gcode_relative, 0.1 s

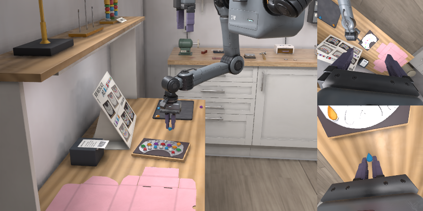R 331 -190 58, 0 -1 -100, 86 -51 1, 17. L 316 -57 539, 0 0 -100, 0 100 0, 94. Base. Camera 856 1317 709, -28 -90 -32, -95 30 -1

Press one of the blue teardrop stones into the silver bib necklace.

T1 G91 G1 X5.3 Y22.5 Z0.5 A-0.1 B0.0 C-0.2 S0.0
